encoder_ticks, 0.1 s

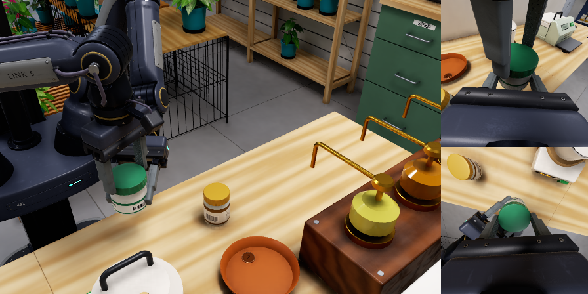R joints -25 56 34 46 -41 99 -152, 519 77 155, 0 0 -100, 35 -94 0, 68. L joints 4 19 8 124 124 26 17, 519 77 103, 71 -60 -36, -65 -76 0, 60. Torso joints 438. Camera 1063 -119 624, -65 48 -59, 59 80 0
1761,2682,2435,2571,1583,3178,323,68,2090,2260,2142,3455,3455,2342,2240,60,438

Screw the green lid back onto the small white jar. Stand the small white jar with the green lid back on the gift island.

1757,2681,2420,2570,1594,3174,405,58,2090,2260,2142,3455,3455,2342,2240,50,438
